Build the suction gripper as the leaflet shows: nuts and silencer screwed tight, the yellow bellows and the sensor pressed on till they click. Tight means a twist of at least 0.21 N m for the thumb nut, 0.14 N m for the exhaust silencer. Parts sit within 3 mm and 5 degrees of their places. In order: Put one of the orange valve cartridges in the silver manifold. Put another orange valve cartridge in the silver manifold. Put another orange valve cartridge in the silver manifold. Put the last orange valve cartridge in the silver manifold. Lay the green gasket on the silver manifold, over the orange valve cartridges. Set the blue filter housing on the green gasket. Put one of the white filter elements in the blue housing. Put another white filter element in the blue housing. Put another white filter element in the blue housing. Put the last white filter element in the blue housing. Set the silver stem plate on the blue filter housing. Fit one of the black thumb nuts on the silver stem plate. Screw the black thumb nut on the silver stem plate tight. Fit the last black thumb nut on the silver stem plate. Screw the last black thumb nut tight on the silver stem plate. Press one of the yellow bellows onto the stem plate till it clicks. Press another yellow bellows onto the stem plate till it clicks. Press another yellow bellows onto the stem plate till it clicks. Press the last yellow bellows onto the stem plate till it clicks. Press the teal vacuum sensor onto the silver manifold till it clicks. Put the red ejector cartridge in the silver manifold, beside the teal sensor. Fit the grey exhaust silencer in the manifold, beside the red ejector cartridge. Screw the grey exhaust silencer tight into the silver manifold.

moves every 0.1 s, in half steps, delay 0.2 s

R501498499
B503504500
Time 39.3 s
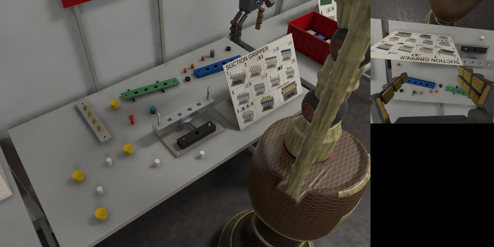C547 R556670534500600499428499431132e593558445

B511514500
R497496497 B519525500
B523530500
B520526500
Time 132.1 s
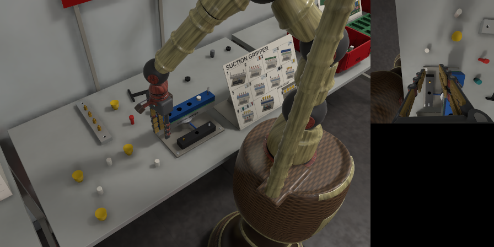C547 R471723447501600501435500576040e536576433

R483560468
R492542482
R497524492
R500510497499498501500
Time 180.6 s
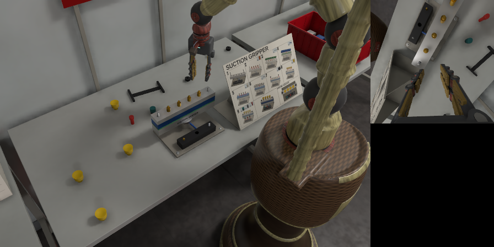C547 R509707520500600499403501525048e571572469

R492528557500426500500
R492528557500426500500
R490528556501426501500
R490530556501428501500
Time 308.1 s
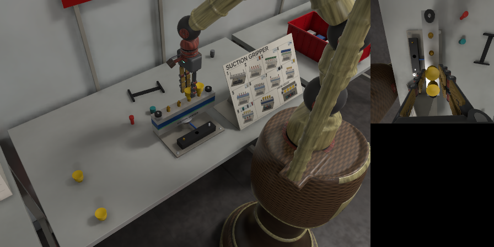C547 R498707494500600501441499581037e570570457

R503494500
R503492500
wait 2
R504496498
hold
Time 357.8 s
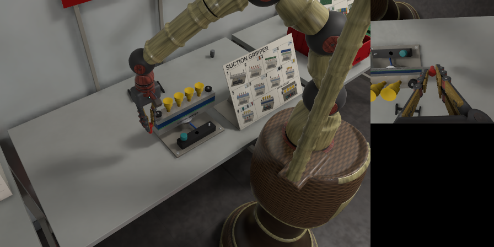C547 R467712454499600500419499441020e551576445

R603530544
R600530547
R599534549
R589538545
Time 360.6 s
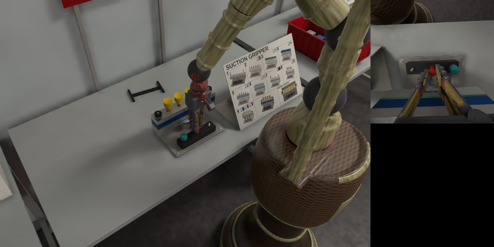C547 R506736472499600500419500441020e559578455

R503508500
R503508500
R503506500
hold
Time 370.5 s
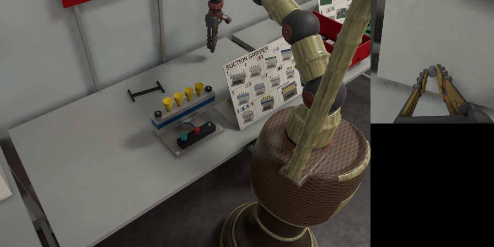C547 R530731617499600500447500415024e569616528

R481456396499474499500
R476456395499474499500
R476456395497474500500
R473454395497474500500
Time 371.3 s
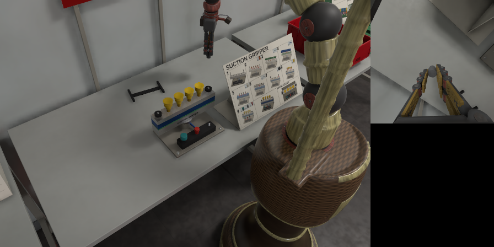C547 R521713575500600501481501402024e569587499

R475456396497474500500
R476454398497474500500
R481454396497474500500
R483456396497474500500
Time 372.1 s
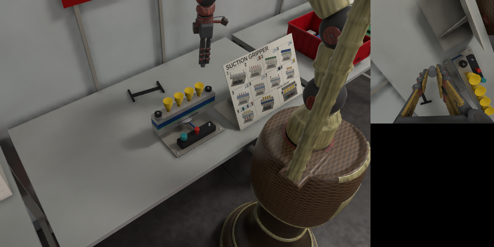C547 R513696532499600501519501402024e576569470

R500458395497472500500
R507468393497472500500
R513482393497474500500
R517504394497474500500
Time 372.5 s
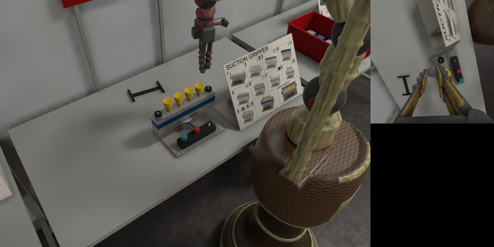C547 R513688511500600501537501407024e584564456

R519530404497476500500
R519560423497480500500
R517588443497486500500
R513604458497490500500
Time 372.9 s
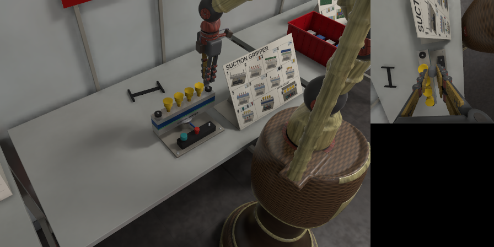C547 R516694491500600501552501415024e589563449

R514610467497492500500
R513606474499492501500
R512596478
R509576484501496501500
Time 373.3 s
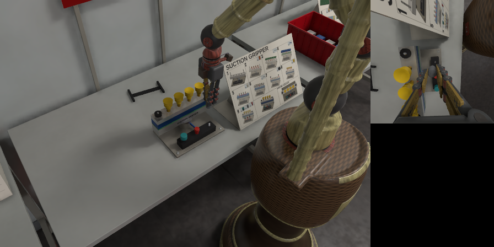C547 R519716484500600499557499418024e579568453

R507552490
R504528496
R503512500
R501502501
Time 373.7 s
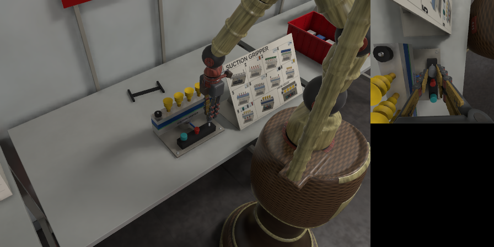C547 R520729481500600500559500419024e572572456

R503500500
hold
hold
hold
hold
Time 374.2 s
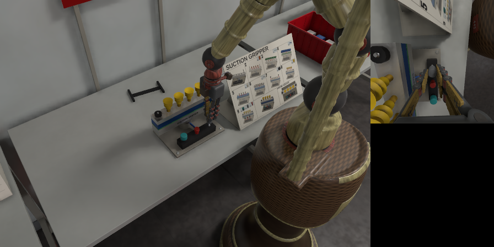C547 R520730482500600500559500419024e571573456

hold
R506498503
R506498505
hold
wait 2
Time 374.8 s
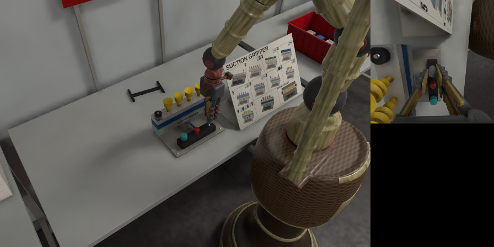C547 R520730482500600500559500419024e571573457

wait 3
R503498500
R503502500499500501500
R503506500
R503508500
R503508500
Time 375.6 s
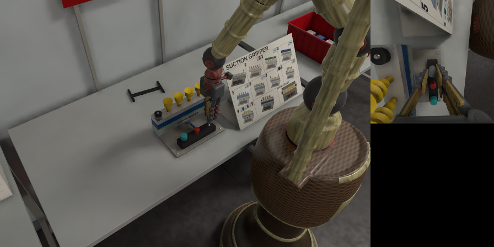C547 R520731482500600499559500419024e571573457

R503506500
R503506500
R503506500
R503506500
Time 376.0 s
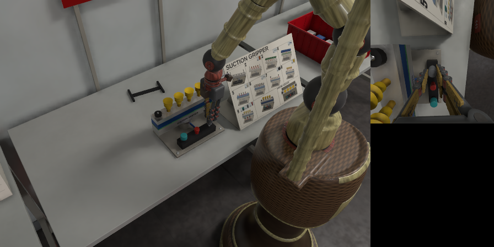C547 R520733482500600499559500419024e569574458

R503506500
R503504500
hold
hold
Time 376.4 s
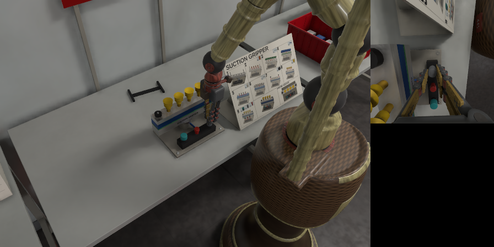C547 R520735482499600499559500419024e568575458

R503498500500544500500
R503498500500588500500
R503498500499610501500
R504498498497612500500
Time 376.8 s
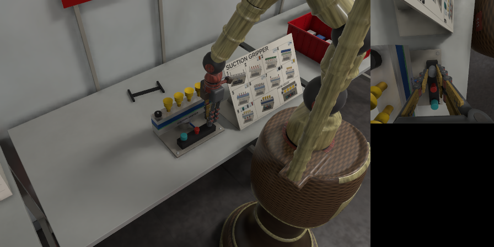C547 R520735482500600500542500409024e568575458

R504498498497612500500
R504498498497612500500
R504498498497614500500
R504498498497614500500
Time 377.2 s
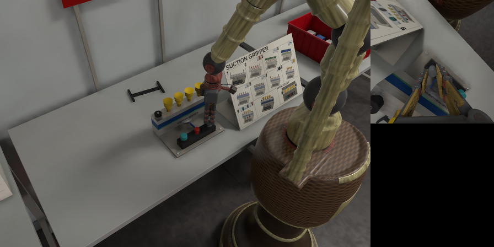C547 R520735482499600500464500407024e568575458

R504498498497612500500
R504498498499612501500
R503498497499612501500
R503500497499612501500
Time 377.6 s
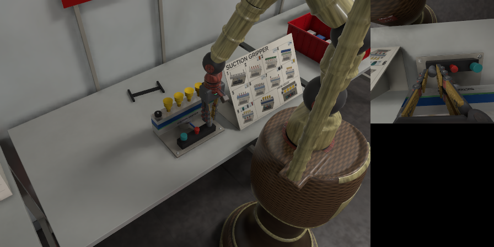C547 R520735482500600500408500461024e568575458

R503500497499612501500
R503500497499612501500
R501500499499612501500
R501500499499612501500
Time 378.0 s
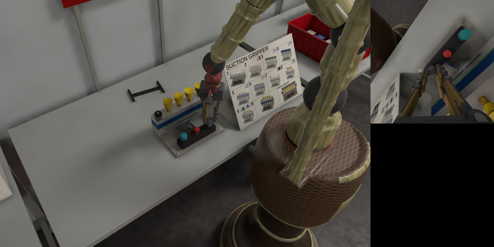C547 R520735482500600500408500539024e567575458

R501500499499612501500
R501500499499612501500
R501500499499612501500
R501500499499606501500
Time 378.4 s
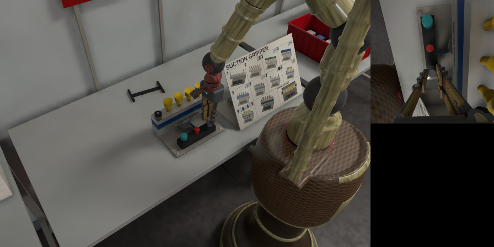C547 R520735482500600500464500593024e567575459

R501500499499568501500
R501500499499528501500
hold
hold
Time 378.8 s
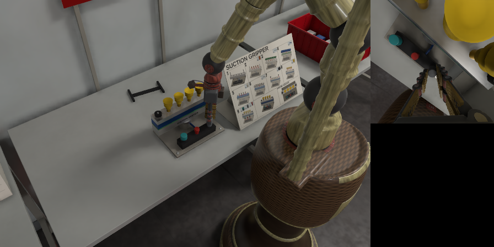C547 R520735482500600500522500597024e567575459

R503496500500500500500
hold
hold
hold
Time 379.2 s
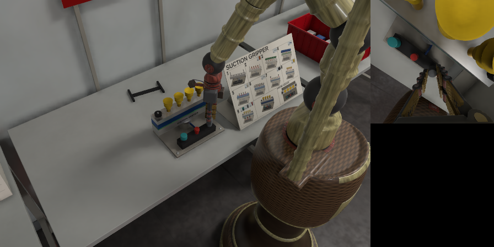C547 R520735482500600500524500597024e567575459

R503498500500500500510
R503498500500500500509
hold
hold
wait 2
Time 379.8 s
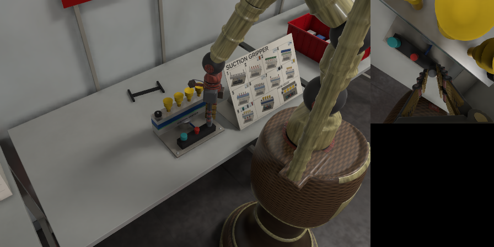C547 R520735482500600500524500597028e567575459

R503496500500496500500
R503496500499468501500
R501498499500432503500
R503498500500406503500
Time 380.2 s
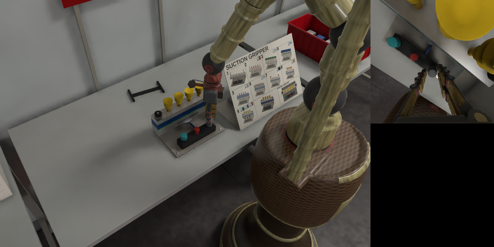C547 R520735482500600500521500598033e567575459

R503498500500394500500
R503496500500388500500
R503498500501386501500
R504498501501386501500
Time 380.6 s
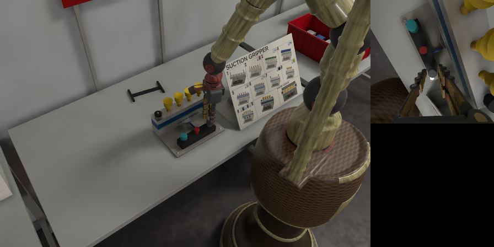C547 R520735482500600499456501590033e567575459

R504498501500386500500
R503496500500386500500
R503496500501386501500
R503496500501386501500
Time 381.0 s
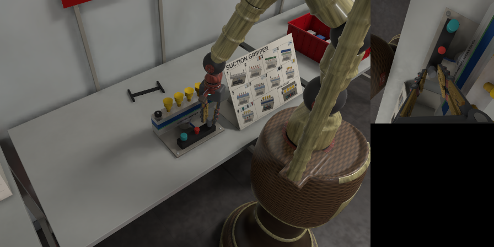C547 R520735482500600499404500529033e567575459

R504498501500386500500
R501498501500386500500
R501498501501386501500
R501496501501386501500
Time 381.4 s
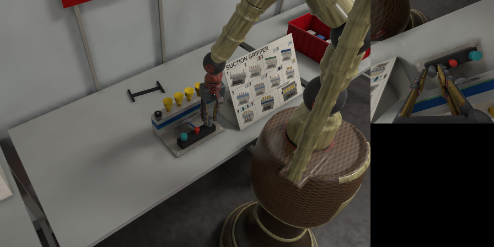C547 R520735482500600499413499450033e567575459

R503496500501386501500
R503496500501386501500
R503498500500386500500
R503498500500384500500
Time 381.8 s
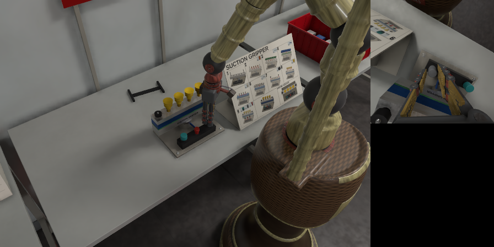C547 R520735482499600499477499403033e568575459

R500496500501386501500
R500496500501406501500
R503496500501448501500
hold
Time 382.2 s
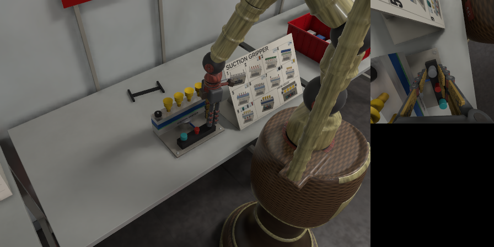C547 R520735482499600499554500416033e567576459

hold
hold
R503498500500500500488
hold
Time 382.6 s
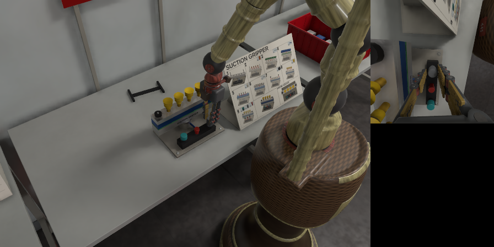C547 R520735482499600499565500424033e568575459

hold
hold
hold
hold
hold
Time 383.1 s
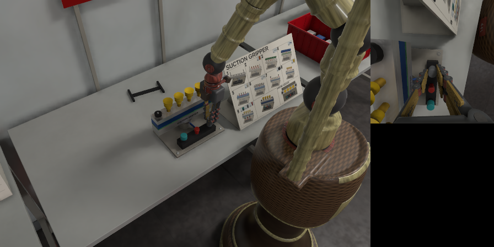C547 R520735482499600499565500424025e567576459

R501496501500500500495
R501496501500522500500
R501496501500564500500
R501496501500598500500
R503496500500612500500
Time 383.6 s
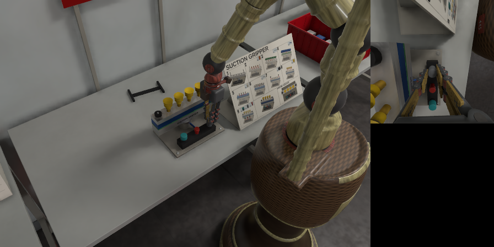C547 R520735482500600499549500413024e567576459

R503496500499616501500
R503496500499616501500
R503496500497616500500
R503496500497614500500
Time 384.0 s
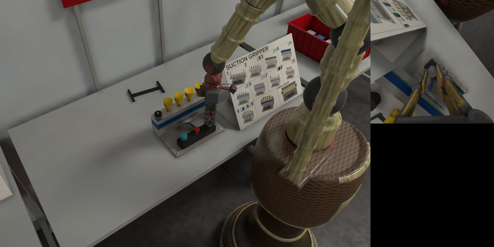C547 R520735482499600500471500404024e567575459

R503496500499614501500
R503496500500616500500
R503496500500616500500
R503496500499614501500
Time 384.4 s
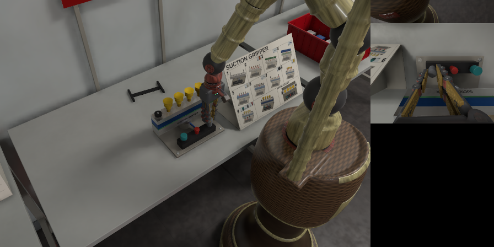C547 R520735482500600500410499456024e567575459

R503496500499614501500
R501496499500616500500
R501496499500616500500
R501496499499614501500
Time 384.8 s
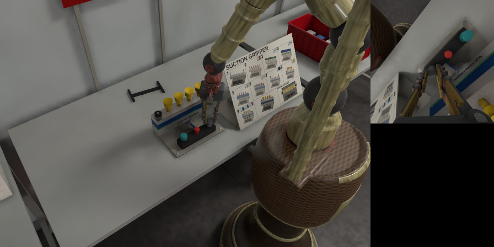C547 R520735482500600500407500536024e567575459

R501496499499614501500
R501496499499616501500
R501496499497616500500
R501496499497614500500
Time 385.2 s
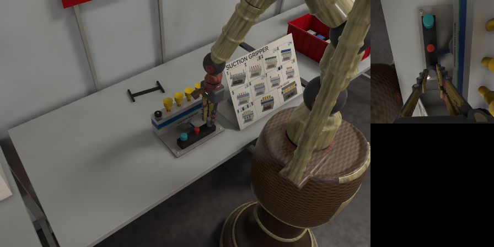C547 R520735482499600500462500593024e567575459

R501496499499594499500
R501496499500552500500
hold
hold
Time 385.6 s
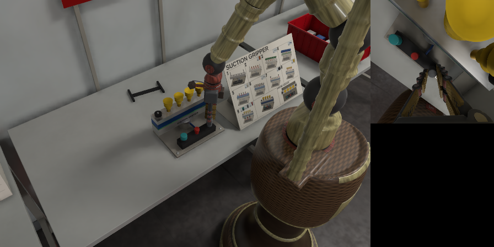C547 R520735482500600500524500597024e566575459

hold
R501496499499500501510
R501496499499500501508
hold
R501496499500498500500
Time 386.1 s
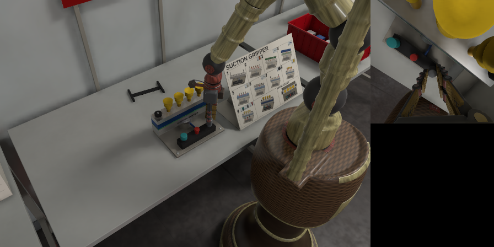C547 R520735482500600499526501597024e567575459

hold
hold
hold
hold
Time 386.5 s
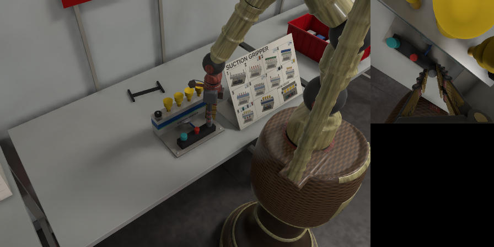C547 R520735482500600500525500597029e566575459

R504498501500478500500
R504498501500436500500
R503498500500402500500
R503496500501388501500
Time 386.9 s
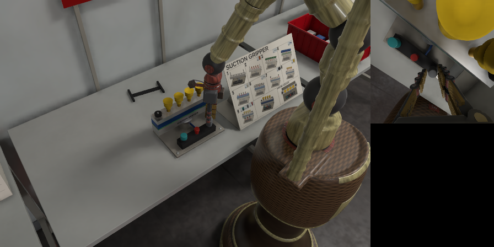C547 R520735482500600499514501599032e566575459

R503496500501384501500
R506496500500384500500
R504498501500386500500
R501498501500386500500
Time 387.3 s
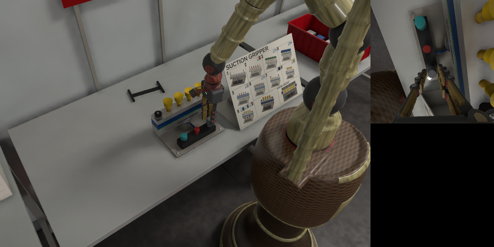C547 R520735482499600500439500580032e567575459

R503498500500386500500
R503496500500386500500
R504496501501386501500
R501496501501384501500
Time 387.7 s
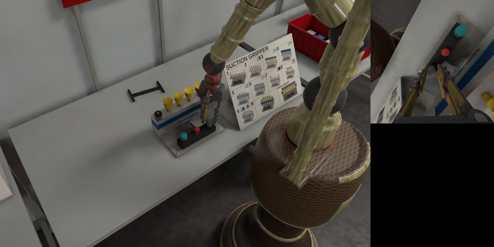C547 R520736482500600499401500511032e567575459

R503498500500384500500
R503498500500386500500
R503498500500386500500
R503496500501386501500
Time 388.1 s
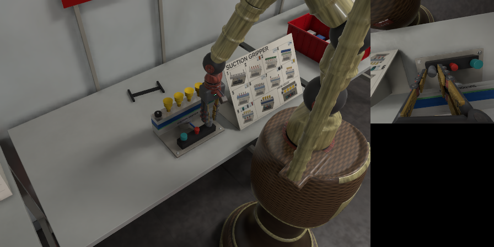C547 R520735482500600499425499434032e567575459

R501496501501386501500
R503496500501386501500
R503498500500386500500
R503498500500384500500
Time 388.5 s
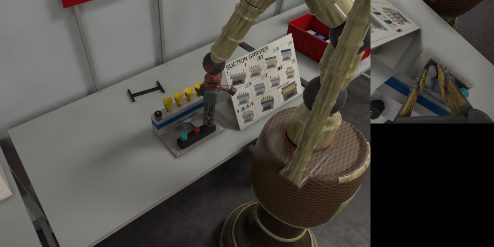C547 R520735482499600499496499400032e567575459

R501498501501406501500
R501496499501448501500
hold
R503496500
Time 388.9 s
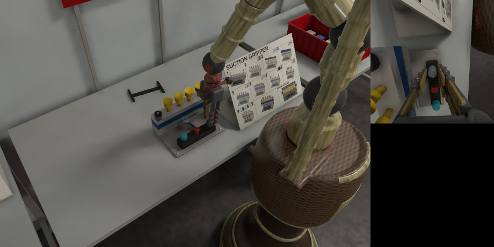C547 R520736482499600499563500422032e567575459

hold
R503498500500502500488
R503498500
R503498500500500500500
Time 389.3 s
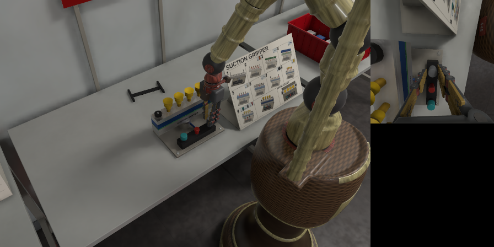C547 R520735482499600499565500424032e567575459

R503496500
hold
hold
hold
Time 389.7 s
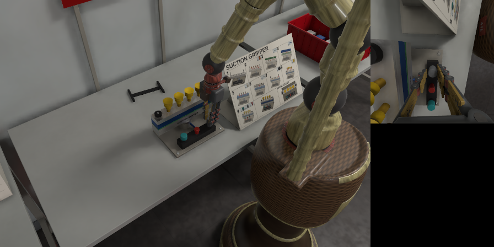C547 R520735482500600499564500424025e567575459

hold
R501496501500520500495
R501496501500562500500
R503496500500598500500
